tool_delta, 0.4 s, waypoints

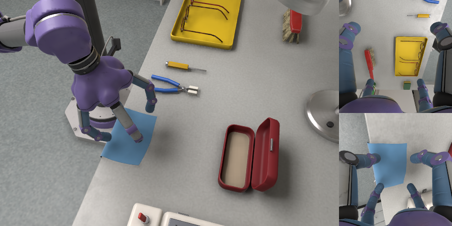R -101 568 391, 33 94 -9, 46 -24 -85, 100, tips 0 -60 179, 59 0 179, 0 60 179, -60 0 179. L 193 324 685, 0 100 0, -85 0 -53, 195, tips 0 110 179, 110 0 179, 0 -110 179, -110 0 179. Camera 622, 0 81 59, 100 0 0

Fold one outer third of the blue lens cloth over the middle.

R521520515503496500499t500500500i500499500m500500500r500500500 L500500500
